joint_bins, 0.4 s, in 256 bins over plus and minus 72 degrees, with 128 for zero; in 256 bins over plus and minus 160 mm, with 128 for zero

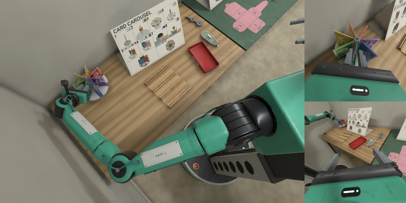R joints -14 39 35 125 -69 85 -48, 400 -342 1037, 35 87 -35, 92 -39 -5, 110. L joints -9 68 15 64 -65 62 -72, 519 744 891, 68 -36 -64, -47 -88 0, 18. Torso joints 655. Base. Camera 45 525 1767, 31 -10 -95, -32 -95 0

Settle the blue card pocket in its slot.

128 128 128 128 128 128 128 255 113 132 142 137 128 125 138 52 128 128 128 128
